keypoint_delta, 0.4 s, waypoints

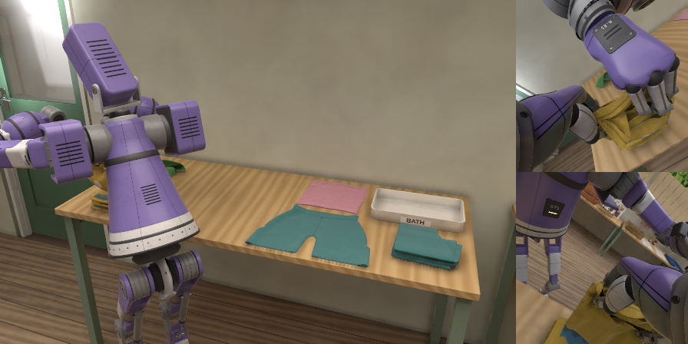R -599 633 1604, 0 100 0, -37 0 -93, 2, tips 19 40 123, 21 58 126, 4 56 125, -13 52 121. L -697 633 1645, 1 100 0, -37 1 -93, 5, tips 13 -39 123, 21 -59 125, 4 -59 125, -13 -54 122. Base. Camera 879, -1 39 92, 100 1 0

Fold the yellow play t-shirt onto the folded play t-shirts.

R501500500498500497502500505t498518493i499486495m501495498r500500500 L501500502501499503497500493t505482493i499512496m500505498r500500500 B500502512
